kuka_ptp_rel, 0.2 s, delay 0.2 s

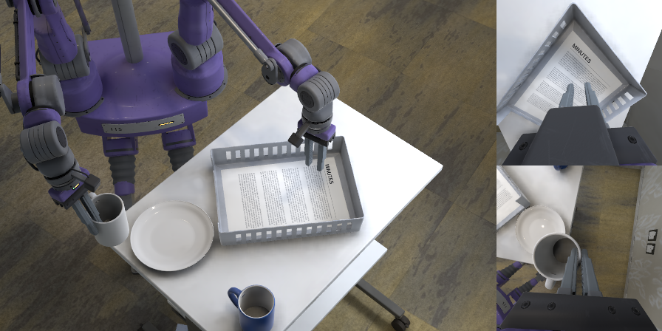R joints -4 12 81 12 66 135, 527 -92 985, 22 22 -95, 71 -71 0, 7. L joints 33 6 104 7 79 104, 357 419 877, 5 1 -100, 68 73 4, 21. Torso joints 208. Camera 1371 132 2225, -61 7 -79, 15 99 -2

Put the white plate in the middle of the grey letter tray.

R: GRIP(0.0)
L: PTP_REL {A1 -3.84, A2 -1.18, A3 0.32, A4 -3.32, A5 0.45, A6 -3.54}
